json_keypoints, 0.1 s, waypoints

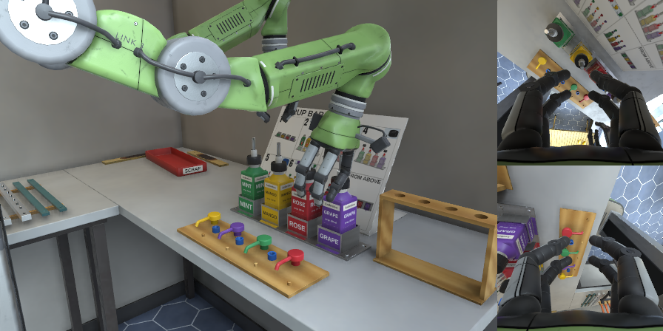R 424 -193 979, -23 18 -96, -93 -34 16, 28, tips 18 -22 146, 18 22 146, -18 21 146, -18 -22 146. L 528 69 1081, 1 -1 -100, 79 -62 1, 29, tips 19 22 146, 18 -23 147, -18 -22 147, -18 22 146. Base. Camera -41 -700 1220, 51 82 -27, 84 -54 -3
{"right": {"points": [451.5, -214.3, 1093.5, 446.1, -184.6, 975.0, 401.7, -200.7, 982.6], "thumb": [18.1, -22.2, 146.3], "index": [18.4, 21.6, 146.4], "middle": [-18.4, 21.4, 146.3], "ring": [-18.4, -21.6, 146.2]}, "left": {"points": [526.6, 70.4, 1201.1, 546.7, 54.3, 1081.4, 508.4, 84.5, 1080.8], "thumb": [18.7, 22.2, 146.5], "index": [18.4, -22.6, 146.9], "middle": [-18.4, -22.1, 146.7], "ring": [-18.4, 22.2, 146.4]}, "base": [0.0, 0.0, 0.000]}

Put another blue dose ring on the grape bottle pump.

{"right": {"points": [448.6, -169.3, 1033.5, 422.2, -117.3, 925.9, 384.8, -146.6, 931.6], "thumb": [18.1, -21.7, 146.3], "index": [18.4, 21.8, 146.0], "middle": [-18.4, 21.3, 146.0], "ring": [-18.4, -21.8, 146.1]}, "left": {"points": [522.7, 117.6, 1219.1, 543.2, 104.4, 1099.2, 502.6, 130.7, 1099.1], "thumb": [18.7, 23.1, 146.4], "index": [18.4, -22.0, 146.9], "middle": [-18.4, -22.4, 146.8], "ring": [-18.4, 21.5, 146.6]}, "base": [-0.1, -0.6, 0.001]}
